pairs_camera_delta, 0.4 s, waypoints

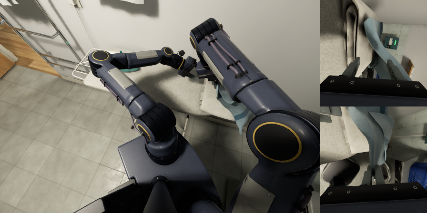R 237 -87 531, 48 52 70, 82 1 -57, 7. L 228 -173 718, 90 40 19, 33 -32 -89, 70. Camera 1583, 0 -44 -90

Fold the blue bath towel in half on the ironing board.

R: position x=-2 y=-1 z=+0 rotation rx=+0.2 ry=-0.2 rz=+0.0 grip=-1 | L: position x=+6 y=-5 z=+5 rotation rx=-9.3 ry=-1.3 rz=+0.1 grip=-20
